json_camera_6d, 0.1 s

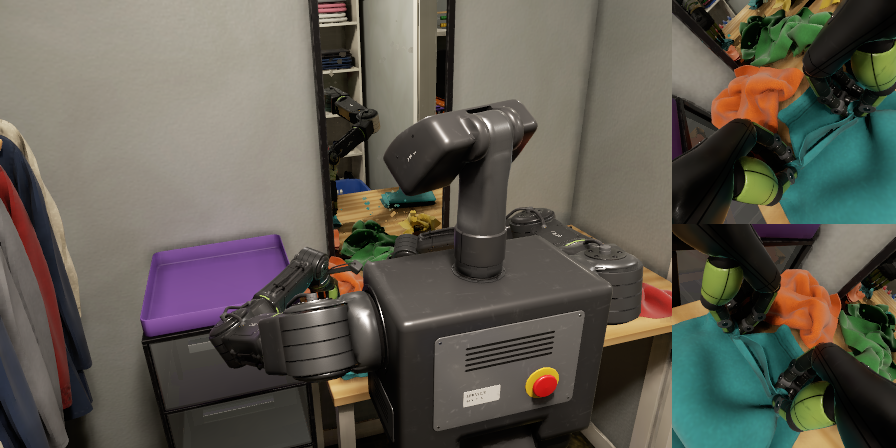R 113 227 1368, 4 95 31, -51 -25 82, 0, tips 17 43 122, 21 57 125, 4 55 124, -12 52 121, -28 54 109. L -7 238 1356, 13 94 33, -10 34 -94, 0, tips 21 -46 121, 25 -60 126, 4 -58 126, -13 -52 122, -27 -54 110. Base. Camera 1580, -6 -92 -40
{"right": {"position": [0.113, 0.227, 1.368], "rotation": [-0.857, 0.186, -0.480, -0.514, -0.245, 0.822], "gripper": 0.000, "thumb": [0.017, 0.043, 0.122], "index": [0.021, 0.057, 0.125], "middle": [0.004, 0.055, 0.124], "ring": [-0.012, 0.052, 0.121], "little": [-0.028, 0.054, 0.109]}, "left": {"position": [-0.007, 0.238, 1.356], "rotation": [0.987, -0.087, -0.132, -0.096, 0.338, -0.936], "gripper": 0.000, "thumb": [0.021, -0.046, 0.121], "index": [0.025, -0.060, 0.126], "middle": [0.004, -0.058, 0.126], "ring": [-0.013, -0.052, 0.122], "little": [-0.027, -0.054, 0.110]}, "base": [0.000, 0.000, 0.000]}

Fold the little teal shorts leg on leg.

{"right": {"position": [0.112, 0.227, 1.369], "rotation": [-0.857, 0.186, -0.480, -0.513, -0.245, 0.822], "gripper": 0.000, "thumb": [0.017, 0.052, 0.119], "index": [0.020, 0.049, 0.122], "middle": [0.004, 0.054, 0.123], "ring": [-0.012, 0.053, 0.121], "little": [-0.028, 0.055, 0.109]}, "left": {"position": [-0.008, 0.238, 1.358], "rotation": [0.987, -0.087, -0.132, -0.095, 0.337, -0.937], "gripper": 0.000, "thumb": [0.019, -0.066, 0.111], "index": [0.020, -0.041, 0.119], "middle": [0.004, -0.049, 0.121], "ring": [-0.013, -0.052, 0.122], "little": [-0.027, -0.054, 0.110]}, "base": [0.000, 0.000, 0.000]}
